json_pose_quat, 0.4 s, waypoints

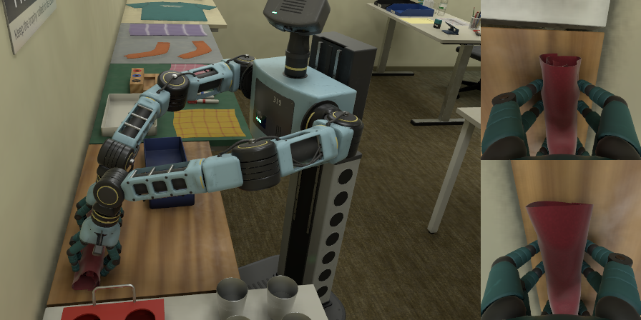R 627 -6 26, 28 -11 -95, -89 33 -31, 50, tips 19 -31 130, 19 35 131, -19 33 131, -19 -26 131. L 668 124 27, 29 -11 -95, 89 -33 31, 46, tips 18 30 131, 19 -32 131, -19 -31 132, -19 31 131. Base. Camera 767 941 767, -44 -74 -50, -88 48 6
{"right": {"position": [0.627, -0.006, 0.026], "rotation": [0.085, -0.562, 0.812, -0.129], "gripper": 0.050, "thumb": [0.019, -0.031, 0.130], "index": [0.019, 0.035, 0.131], "middle": [-0.019, 0.033, 0.131], "ring": [-0.019, -0.026, 0.131]}, "left": {"position": [0.668, 0.124, 0.027], "rotation": [0.129, 0.811, 0.564, 0.087], "gripper": 0.046, "thumb": [0.018, 0.030, 0.131], "index": [0.019, -0.032, 0.131], "middle": [-0.019, -0.031, 0.132], "ring": [-0.019, 0.031, 0.131]}, "base": [0.000, 0.000, 0.000]}

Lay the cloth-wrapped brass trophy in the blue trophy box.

{"right": {"position": [0.616, -0.009, 0.062], "rotation": [0.087, -0.562, 0.813, -0.127], "gripper": 0.035, "thumb": [0.019, -0.010, 0.124], "index": [0.019, -0.001, 0.119], "middle": [-0.019, -0.003, 0.119], "ring": [-0.019, 0.006, 0.117]}, "left": {"position": [0.660, 0.122, 0.060], "rotation": [0.129, 0.810, 0.565, 0.088], "gripper": 0.031, "thumb": [0.019, 0.016, 0.128], "index": [0.019, -0.010, 0.126], "middle": [-0.019, -0.010, 0.126], "ring": [-0.019, 0.011, 0.126]}}
